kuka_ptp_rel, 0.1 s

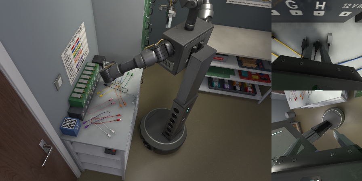R joints -38 141 52 134 -26 43 156, 317 -140 480, -34 44 -83, 59 -59 -55, 110. L joints 49 50 -87 93 -41 -47 137, 506 385 17, 39 16 -91, 39 -92 0, 26. Torso joints 929. Base. Camera -506 1050 1348, 44 -46 -77, -68 -73 5

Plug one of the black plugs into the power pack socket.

L: PTP_REL {A1 -0.06, A2 -0.02, A3 -0.02, A4 -0.07, A5 0.13, A6 0.02, A7 -0.09}
L: GRIP(0.0)
